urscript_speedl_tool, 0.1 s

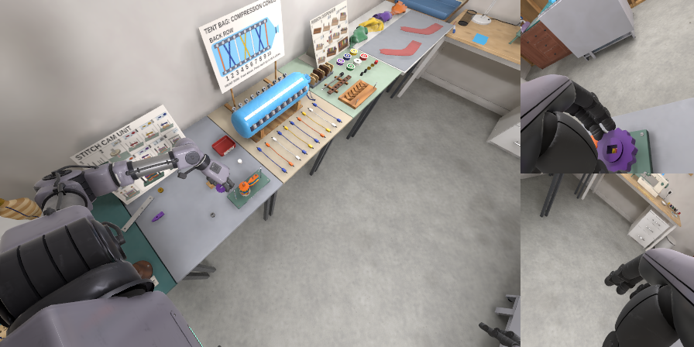R 509 587 -156, 0 100 0, 71 0 71, 96, tips 15 -12 123, 26 105 124, 5 106 125, -16 106 122, -40 102 103. L -167 757 341, -1 100 0, -93 -1 36, 43, tips 14 -18 124, 23 -76 125, 5 -75 125, -12 -43 56, -28 -41 51. Base. Head 45 62. Camera 916, 0 88 47, 100 0 0

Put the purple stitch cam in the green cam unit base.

speedl(in_tool([0.000, 0.000, 0.000, 0.00, 0.00, 0.00]), a=5) # right
rq_move(0) # right
set_thumb([0.000, 0.000, 0.000]) # right
set_index([0.000, 0.000, 0.000]) # right
set_middle([0.000, 0.000, 0.000]) # right
set_ring([0.000, 0.000, 0.000]) # right
set_little([0.000, 0.000, 0.000]) # right
speedl(in_tool([-0.079, -0.086, -0.002, 0.00, 0.00, 0.00]), a=5) # left
rq_move(181) # left
set_thumb([0.000, 0.000, 0.000]) # left
set_index([0.000, 0.000, 0.000]) # left
set_middle([0.000, 0.000, 0.000]) # left
set_ring([0.000, 0.000, 0.000]) # left
set_little([0.000, 0.000, 0.000]) # left
set_base([0.000, 0.000, 0.00])
set_head([0.00, 0.00])
